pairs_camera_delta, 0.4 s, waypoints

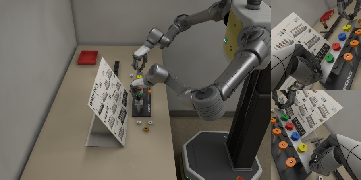R 28 -134 1661, -4 81 58, -88 25 -41, 11, tips 16 37 134, 26 65 135, 7 63 135, -11 47 60. L 21 38 1424, -1 79 61, 85 32 -41, 10, tips 16 -38 134, 26 -64 135, 6 -64 135, -11 -46 60. Base. Camera 988, 0 -81 -59

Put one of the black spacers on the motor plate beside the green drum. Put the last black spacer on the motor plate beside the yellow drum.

R: position x=+0 y=+14 z=+10 rotation rx=+0.0 ry=-0.1 rz=+0.1 grip=-11 thumb thumb_x=+0 thumb_y=+1 thumb_z=+0 ring ring_x=+0 ring_y=+0 ring_z=+0 | L: position x=+0 y=+14 z=+10 grip=-10 thumb thumb_x=-1 thumb_y=-1 thumb_z=-1 index index_x=+0 index_y=+1 index_z=+0 middle middle_x=+0 middle_y=+0 middle_z=+0 ring ring_x=+0 ring_y=+1 ring_z=+0 | base forward=+0 left=+0 turn_left=+0.0
